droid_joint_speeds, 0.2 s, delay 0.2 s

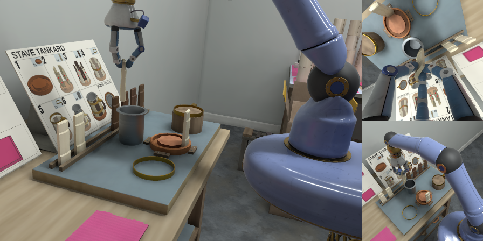R joints -4 31 1 73 -1 76 -24, 586 49 1060, 1 0 -100, 87 50 1, 4, tips 0 -18 146, 5 3 144, -5 3 144. Torso joints 517. Base. Camera 179 833 1220, 26 -91 -33, -95 -31 9

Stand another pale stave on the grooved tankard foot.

[0.44, -0.48, 0.20, 1.14, -0.03, -0.67, -1.72, 0.95, 0.000, 0.000, 0.000, 0.000, 0.000, 0.000, 0.000, 0.000, 0.000, 0.000, 0.000, 0.000, 0.00]
